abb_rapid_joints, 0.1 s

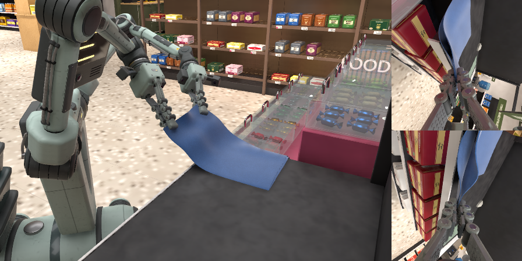R joints 164 20 -118 126 123 -108 37, 353 -197 1038, 28 -74 -62, 47 -45 76, 2. L joints 136 35 -123 111 9 32 39, 458 -105 1027, -4 -91 -41, 40 -39 83, 2. Torso joints 232. Camera 243 -920 1350, 21 89 -41, 97 -24 -1
T_ROB_R: MoveAbsJ [164.3,19.9,-118.1,126.3,123.3,-108.0,36.9], vmax, fine, tool0;
T_ROB_R: g_MoveTo 2.5;
T_ROB_L: MoveAbsJ [136.2,34.7,-122.6,110.8,9.4,31.7,38.7], vmax, fine, tool0;
T_ROB_L: g_MoveTo 2.5;
Set_torso [232.0];

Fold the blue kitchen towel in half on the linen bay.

T_ROB_R: MoveAbsJ [164.1,19.6,-115.8,121.1,126.8,-110.2,33.6], vmax, fine, tool0;
T_ROB_R: g_MoveTo 0.3;
T_ROB_L: MoveAbsJ [142.4,33.2,-126.7,107.1,9.8,41.0,45.6], vmax, fine, tool0;
T_ROB_L: g_MoveTo 0.0;
